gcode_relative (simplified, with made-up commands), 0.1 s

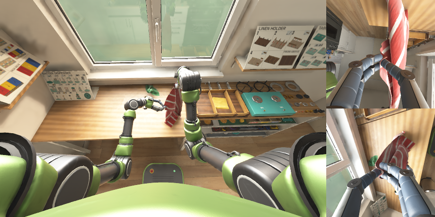R 592 -96 1246, 42 7 -90, -91 2 -42, 0, tips 0 -5 146, 12 6 147, -12 5 147. L 538 -1 1061, -6 -88 -46, 100 -5 -4, 0, tips 0 6 146, 12 -4 147, -12 -3 148. Base. Head 0 58. Camera 103 0 1741, 53 0 -85, 0 -100 0

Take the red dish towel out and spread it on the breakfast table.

G4 P0
